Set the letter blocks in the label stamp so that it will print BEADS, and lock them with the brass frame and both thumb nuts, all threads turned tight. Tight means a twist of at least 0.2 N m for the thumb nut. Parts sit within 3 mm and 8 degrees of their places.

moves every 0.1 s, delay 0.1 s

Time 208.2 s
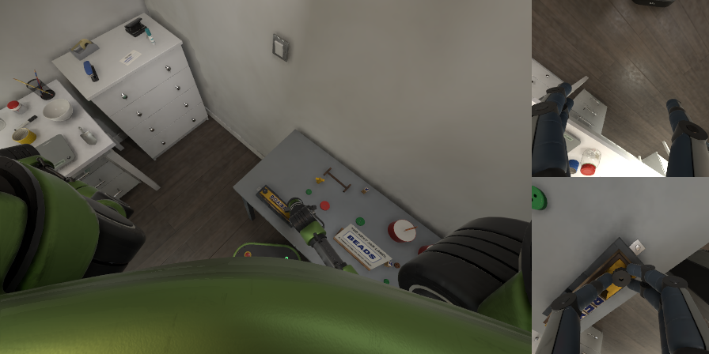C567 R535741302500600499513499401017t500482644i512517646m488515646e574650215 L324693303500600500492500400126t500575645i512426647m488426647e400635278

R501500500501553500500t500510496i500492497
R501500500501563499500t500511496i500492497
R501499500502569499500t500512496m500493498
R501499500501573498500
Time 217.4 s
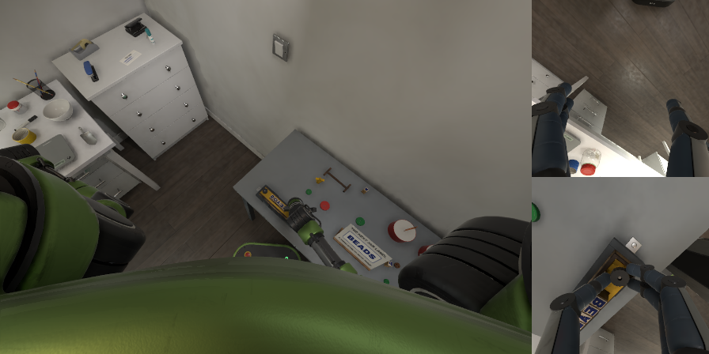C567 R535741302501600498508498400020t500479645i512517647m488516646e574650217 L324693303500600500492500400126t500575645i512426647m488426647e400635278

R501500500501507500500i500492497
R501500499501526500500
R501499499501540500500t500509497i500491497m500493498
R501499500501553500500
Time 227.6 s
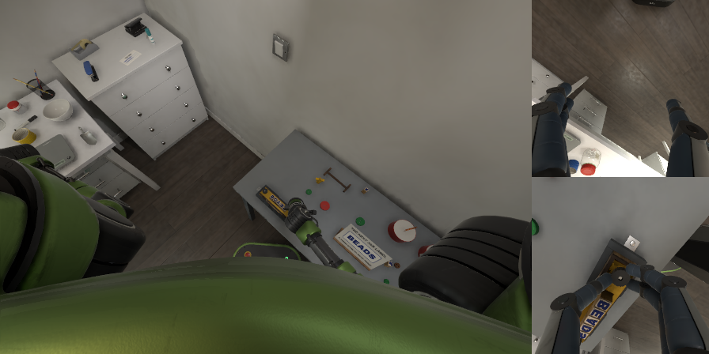C567 R535742302500600499480499402017t500481645i512516646m488514645e574651219 L324693303500600500492500400126t500575645i512426647m488426647e400635278

R501499500501573498500
R501499500501574498500
R501499500501570498500t500509497i500493498m500496499
R501499500501550498500t500503499i500498499m500499500
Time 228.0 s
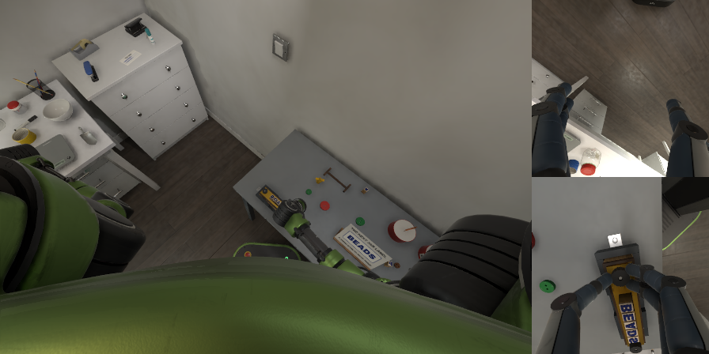C567 R535742302499600499418499443017t500481645i512515646m488514645e569653228 L324693303500600500492500400126t500575645i512426647m488426647e400635278

R500498499500524499500t500499500i500501500m500501500
R500498499500489499500t500498500i500502500m500502500
R500497499499461500500t500497500i500503500m500503500
R501497499499442500500m500503500
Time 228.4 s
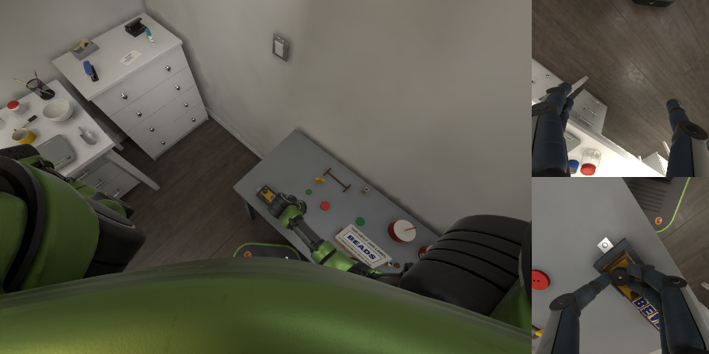C567 R535741302500600500403500476020t500479645i512517646m488515645e566654233 L324693303500600500492500400126t500575645i512426647m488426647e401636278

R502498499500433500500
R502499499500429500500i500503500m500503500
R502499499501430500500t500503500i500497500m500498501
R501500499501436500500t500504500
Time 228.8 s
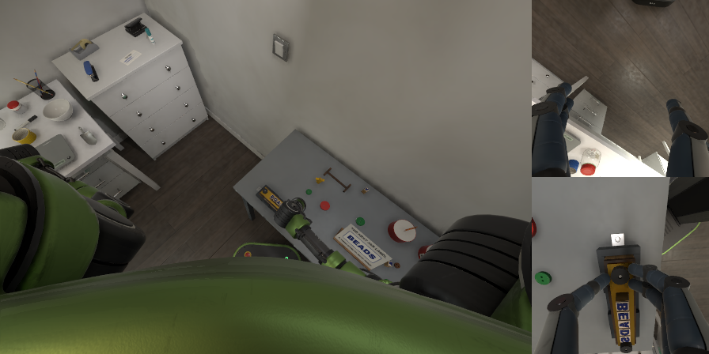C567 R535741302500600498440499420025t500477645i512520646m488518645e572652225 L324693303500600500492500400126t500575645i512426647m488426647e400636278

R501500499501444501500
R501501500501451501500t500501500i500501500m500501500
R501500500502466501500t500504498i500497499m500498499
R501500501502484501500t500510497i500494498m500494498
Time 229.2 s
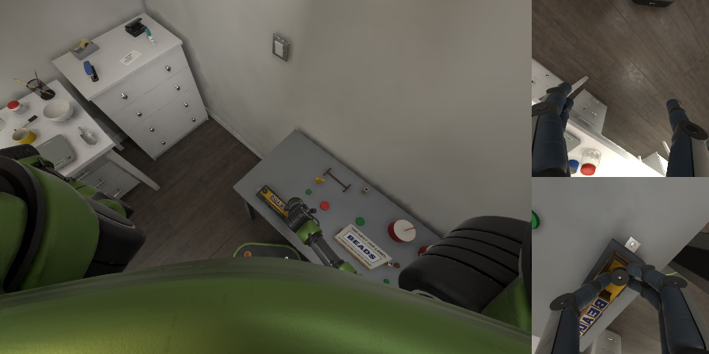C567 R535741302501600498502498400021t500479645i512517646m488516646e574650217 L324693303500600500492500400126t500575645i512426647m488426647e400635278

R501500500501507501500t500509497m500493498
R501500499501526501500t500506498i500494498m500496498
R501500499501540500500t500507498i500493498m500494498
R501499499501552500500t500509497i500493498m500493498
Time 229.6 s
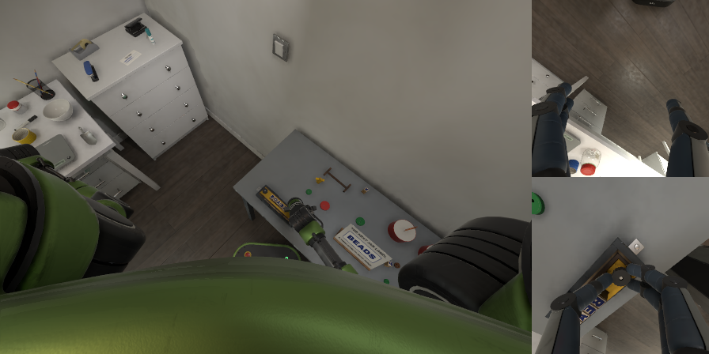C567 R535741302501600499506499400018t500481644i512517646m488515646e574650216 L324693303500600500492500400126t500575645i512426647m488426647e400635278

R501499500501562499500t500511497i500493498
R501499500502569499500t500512496i500492498m500493498
R501499500502572499500
R501499500501574498500
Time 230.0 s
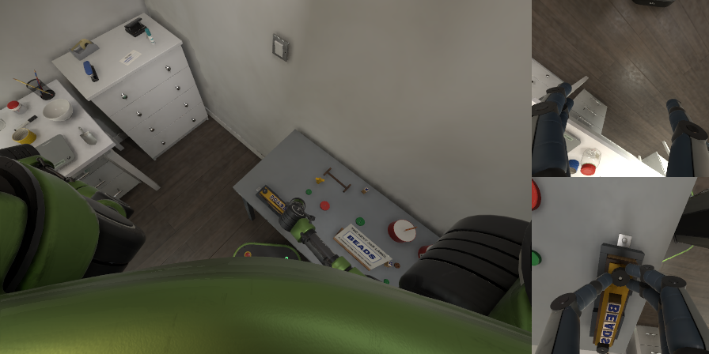C567 R535741302500600499447499415017t500481645i512515646m488514646e573652223 L324693303500600500492500400126t500575645i512426647m488426647e400635278

R500499500500570498500i500492497
R500499500500551498500
R500499500500530499500
R500499500500513499500
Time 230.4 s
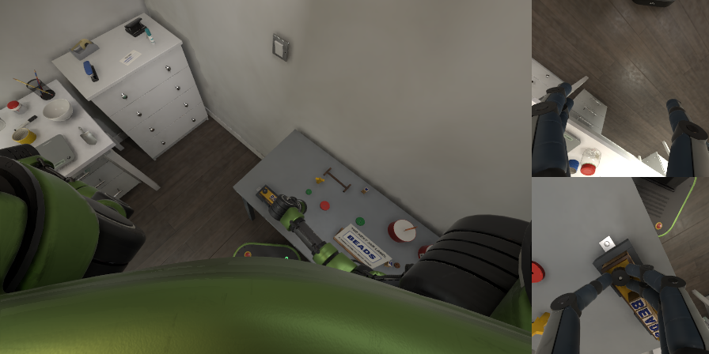C567 R535741302500600500404500473017t500481645i512515646m488514646e566654233 L324693303500600500492500400126t500575645i512426647m488426647e400635278

hold
hold
hold
R500499499500499500500t500509497i500494498m500495498
